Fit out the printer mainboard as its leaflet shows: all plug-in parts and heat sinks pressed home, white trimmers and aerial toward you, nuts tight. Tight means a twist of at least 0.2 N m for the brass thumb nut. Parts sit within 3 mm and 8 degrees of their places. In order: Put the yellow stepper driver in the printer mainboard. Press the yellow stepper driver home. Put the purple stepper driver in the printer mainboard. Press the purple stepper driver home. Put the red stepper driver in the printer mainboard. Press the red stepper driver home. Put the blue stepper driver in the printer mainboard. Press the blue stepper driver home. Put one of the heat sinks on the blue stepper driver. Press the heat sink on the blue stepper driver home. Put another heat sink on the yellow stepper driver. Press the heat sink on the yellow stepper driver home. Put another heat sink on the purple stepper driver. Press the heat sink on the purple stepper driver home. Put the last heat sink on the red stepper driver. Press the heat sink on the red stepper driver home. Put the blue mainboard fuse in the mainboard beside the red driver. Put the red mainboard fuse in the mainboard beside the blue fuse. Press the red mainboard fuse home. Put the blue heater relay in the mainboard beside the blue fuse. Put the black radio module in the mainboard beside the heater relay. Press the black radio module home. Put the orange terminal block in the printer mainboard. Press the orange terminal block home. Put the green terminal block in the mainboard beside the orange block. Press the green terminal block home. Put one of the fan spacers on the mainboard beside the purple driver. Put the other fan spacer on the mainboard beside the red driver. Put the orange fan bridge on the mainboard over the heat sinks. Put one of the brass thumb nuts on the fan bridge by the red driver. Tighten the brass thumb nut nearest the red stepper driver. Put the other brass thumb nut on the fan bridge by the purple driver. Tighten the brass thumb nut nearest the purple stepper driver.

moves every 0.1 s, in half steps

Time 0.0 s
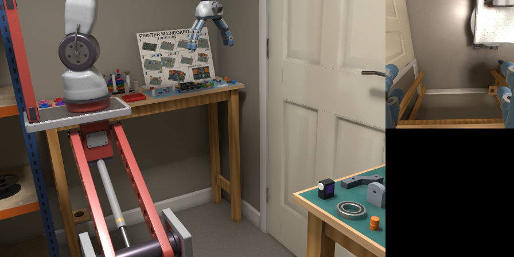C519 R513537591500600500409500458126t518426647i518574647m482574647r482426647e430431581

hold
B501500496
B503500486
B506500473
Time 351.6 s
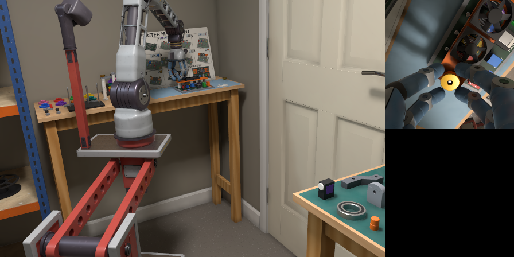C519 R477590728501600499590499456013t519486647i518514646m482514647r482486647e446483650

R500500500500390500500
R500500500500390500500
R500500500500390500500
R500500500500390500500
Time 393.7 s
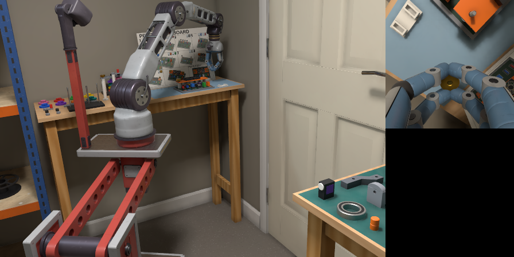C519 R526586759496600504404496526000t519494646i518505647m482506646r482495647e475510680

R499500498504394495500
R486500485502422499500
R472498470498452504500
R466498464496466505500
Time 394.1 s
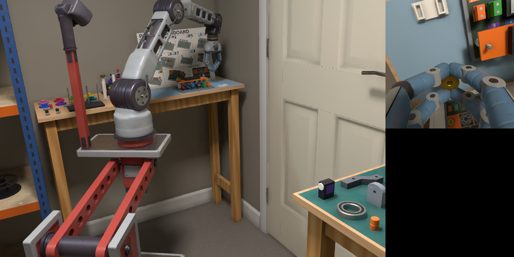C519 R522586755494600501403495475000t519494646i518505647m482506646r482495647e474507678

R467500466498468504500
R466500464499470506500
R466500464497470507500
R470500467496470505500
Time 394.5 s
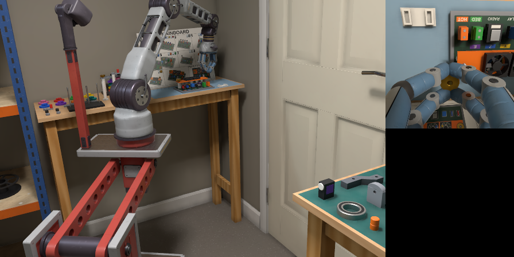C519 R515586747490600498412490453000t519494646i518505647m482506646r482495647e470501673

R472500470498474504500
R479500478499480503500
R486500485499488503500
R493500493499494503500
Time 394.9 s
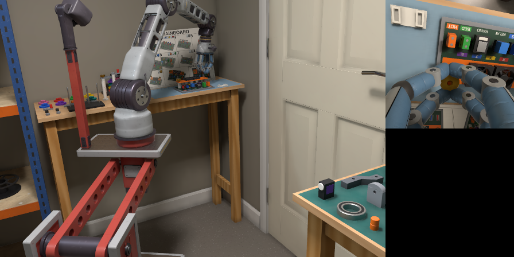C519 R511586743489599496419489442000t519494646i518505647m482506646r482495647e467498669

hold
hold
hold
R501504502
R501508502
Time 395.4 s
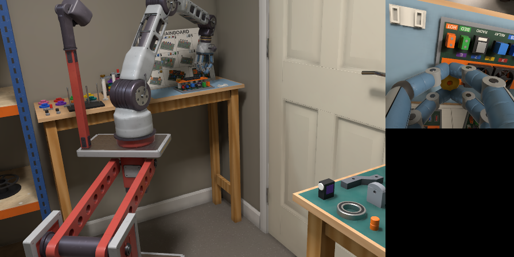C519 R511587743488599496419488442000t519494646i518505647m482506646r482495647e467498670

R501510502497500499500
R500506500
R500506500500500500500
R500506500
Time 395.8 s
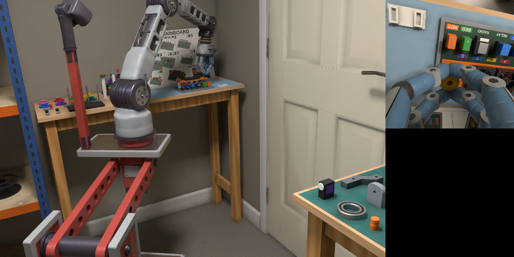C519 R511588743488599495419488442000t519494646i518505647m482506646r482495647e468499670

R500510500
R500508500
R500506500
R500504500
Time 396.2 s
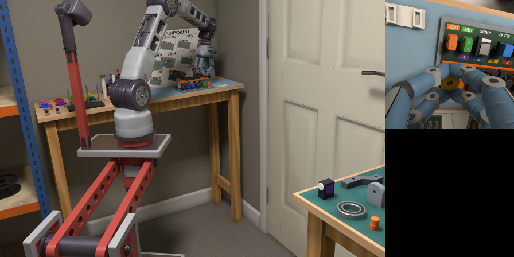C519 R511590743488599495419488442000t519494646i518505647m482506646r482495647e468499671

hold
hold
R500500500t500508497i500487494m500488495r500513494
hold
Rt500508496
Rm500487494
hold
R500502500
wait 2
R499502498503494493500
R497502499506488487500
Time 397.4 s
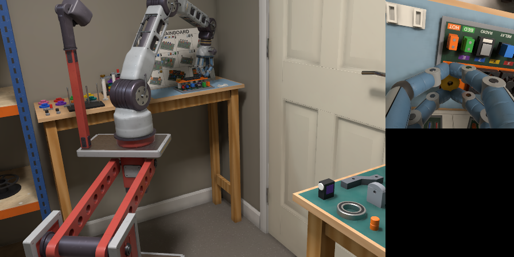C519 R511591743490599496420490441000t519494646i518505647m482506647r482495647e467499670

R497502499507486484500t500509496i500486493m500486494r500514493
R497502499506486487500t500508497i500487494m500487495r500513494
R497502499504492491500t500509496i500486493m500487494r500514493
R500502500t500508496i500487494r500513494
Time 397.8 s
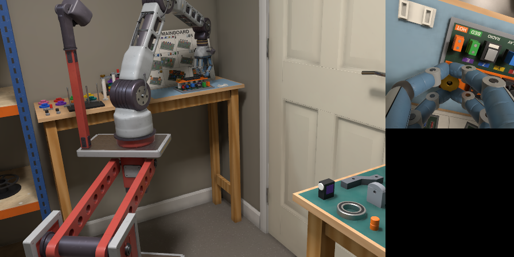C519 R510591743500600500425500434000t519494647i518505647m482506647r482495647e464496667

Rt500509496i500486493r500514493
Rt500510495i500484492m500485492r500516492
R500502500500506500500t500511495i500483492m500484492r500517492
R500502500500544500500t500510495i500484492m500485492r500516492
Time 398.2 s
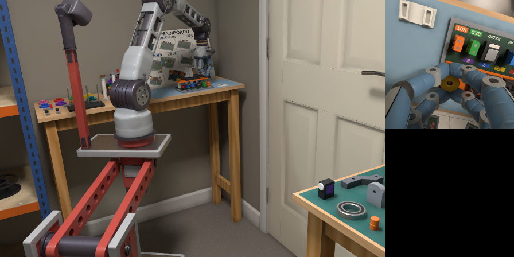C519 R510591743500600500424500435000t519494646i518505647m482506647r482495647e463495667

R500500500501586502500
R500500500501606502500
R500502500500610500500m500485493
R500502500500610500500i500485493r500515493
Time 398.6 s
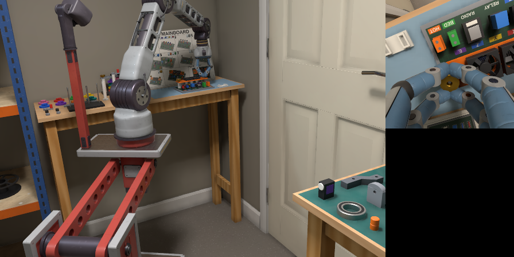C519 R510591743500600500400500501000t519494646i518505647m482506647r482495647e464495667

R500500500500610500500
R500500500500610500500t499508496m500488494
R500500500501610502500
R500500500501610502500
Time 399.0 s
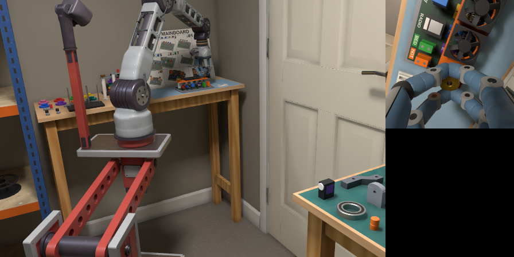C519 R510591743500600500433500574000t519495646i518503646m482505646r482498646e463495667

R500500500501610502500
R500500500500610500500r500512494
R500500500498610501500
R500500500501608502500
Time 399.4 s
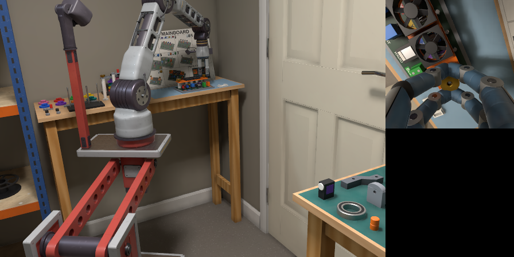C519 R510591743500600500509500600000t518495646i518502646m482505646r482498646e464496668

R500500500501610502500
R500500500500610500500
R500500500500610500500
R500500500500610500500
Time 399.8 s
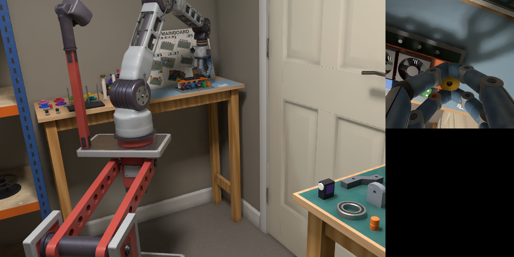C519 R510591743500600500579500561000t518495646i518502646m482505646r482498646e464495667

R500500500501610502500
R500500500501610502500
R500498500500610500500t500509496
R500500500500608500500
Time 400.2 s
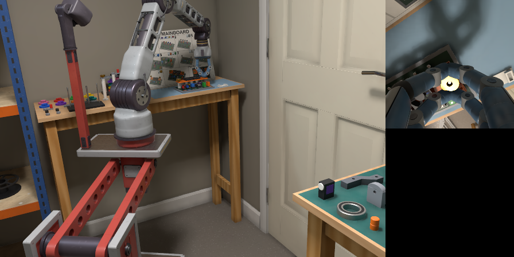C519 R510591743500600500599500484000t519495646i518502646m482505646r482498646e464495667

R500500500500608500500i500488494
R500500500500610500500
R500500500500610500500
R500500500501610502500
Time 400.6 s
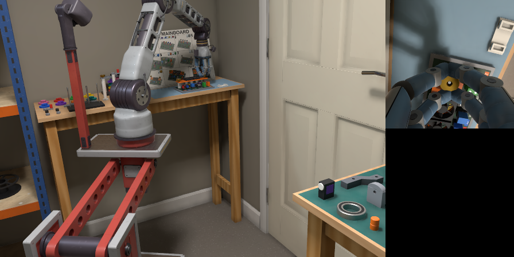C519 R510591743500600500556500417000t519495646i518502646m482505646r482498646e464495667

R500500500501610502500
R500500500500610500500
R500500500500602500500
R500500500500564500500
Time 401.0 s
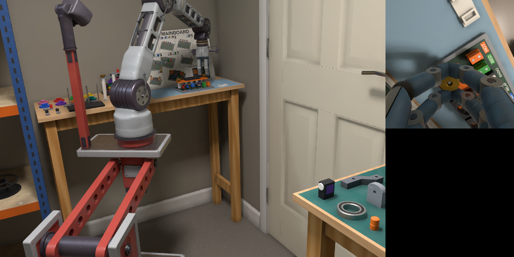C519 R510591743500600500479500402000t519495646i518502646m482505646r482498646e463495667

R500498500500524500500
hold
Rt500508496i500489494m500488494r500510494
Ri500490495m500488495r500510495
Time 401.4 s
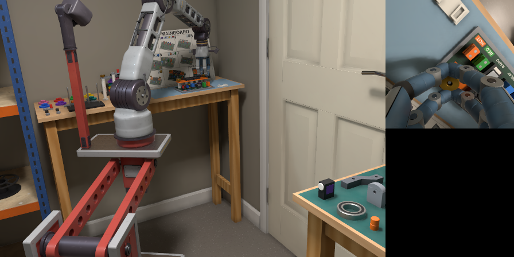C519 R510591743500600500469500405000t519495646i518502646m482505646r482498646e463495667

Rt500504498i500495497m500493497r500505497
R500496500500492500500t499496500i500505499m500502499r500495500
R500496500500454500500t499491501i500511501m500509500r500489501
R500496500500414500500t499490501i500513501m500510501r500488501
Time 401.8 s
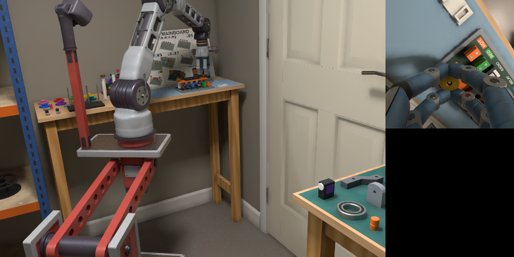C519 R510591743500600500483500401000t518491646i518506645m482507646r482494646e463495667

R500498500500394500500t500492500i500511501m500510501r500489501
R500500500500390500500t500498500i500505500m500504500r500495500
R500500500499390498500i500501500m500501500r500499500
R500500500499390498500i500499500
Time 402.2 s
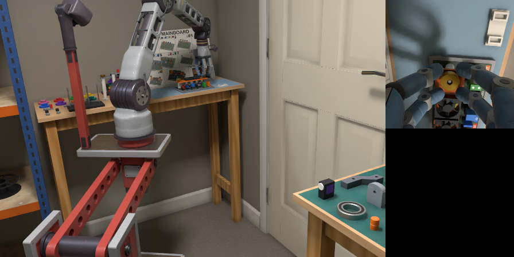C519 R510590743500600500559500419015t518485647i518516646m482515646r482485646e463495667

R500502500500390500500
R500502500500390500500
R500500500500390500500
R500500500500390500500
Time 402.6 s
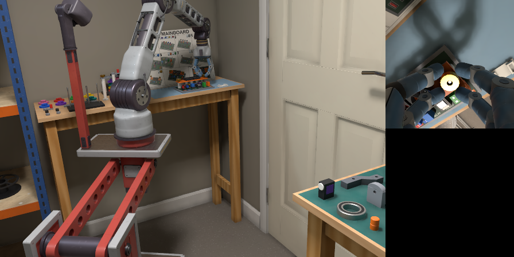C519 R510590743500600500599500489014t518485647i518515646m482515647r482485646e464495667

R500500500500390500500
R500500500500390500500
R500500500500390500500
R500500500500390500500
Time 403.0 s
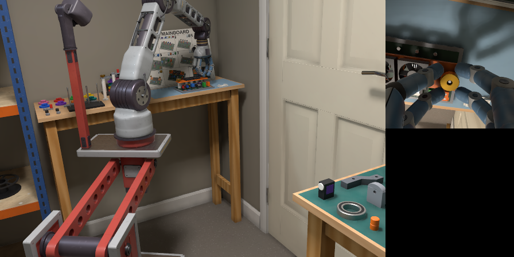C519 R510590743500600500575500566013t518485647i518515646m482515647r482485646e464495667

R500500500500390500500
R500500500499390498500
R500500500501390497500
R500500500500390500500
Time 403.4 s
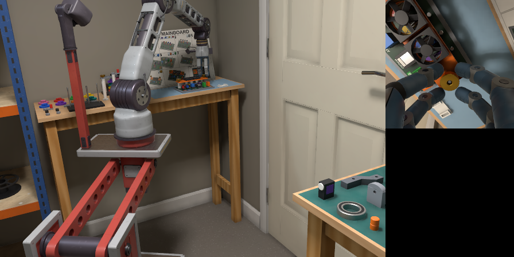C519 R510590743500600500503500600013t518485647i518515646m482515647r482485646e463495667

R500500500500390500500
R500500500500390500500
R500498500500390500500
R500500500500390500500
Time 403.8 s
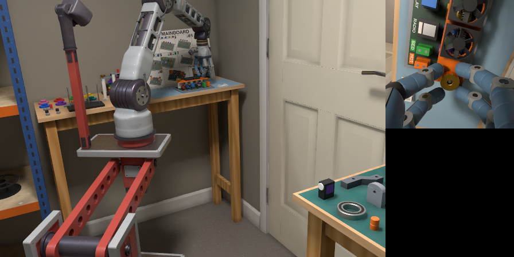C519 R510590743500600500428500570013t518485647i518515646m482515647r482485646e464495667

R500500500499390498500
R500500500499390498500
R500500500500390500500
R500500500500390500500t500502500i500499500m500498500r500501500
